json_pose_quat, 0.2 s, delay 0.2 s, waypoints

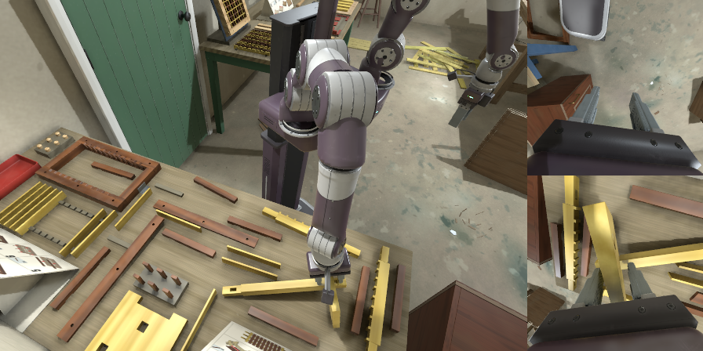R 386 -379 129, 13 18 -98, -61 -76 -22, 44. L 333 331 274, 0 0 -100, 1 100 0, 54. Base. Camera 471 -698 845, -49 44 -75, 65 76 2
{"right": {"position": [0.386, -0.379, 0.129], "rotation": [0.106, -0.938, 0.330, -0.034], "gripper": 0.044}, "left": {"position": [0.333, 0.331, 0.274], "rotation": [0.001, 0.003, 1.000, 0.000], "gripper": 0.054}, "base": [0.000, 0.000, 0.000]}

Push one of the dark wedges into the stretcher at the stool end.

{"right": {"position": [0.381, -0.383, 0.159], "rotation": [0.102, -0.938, 0.330, -0.033]}, "left": {"rotation": [0.004, 0.004, 1.000, 0.003]}}
